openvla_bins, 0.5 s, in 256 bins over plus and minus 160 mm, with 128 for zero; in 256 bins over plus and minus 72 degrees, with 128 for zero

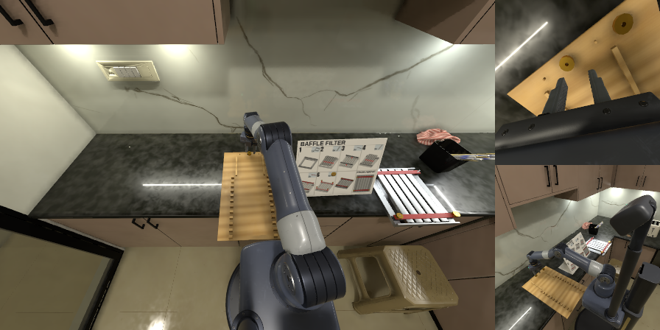R 19 -85 989, 0 63 78, 95 23 -19, 36. Base. Head 0 52. Camera 787, 0 -62 -78

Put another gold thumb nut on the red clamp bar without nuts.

121 122 139 128 125 123 85 128 128 128 128 128
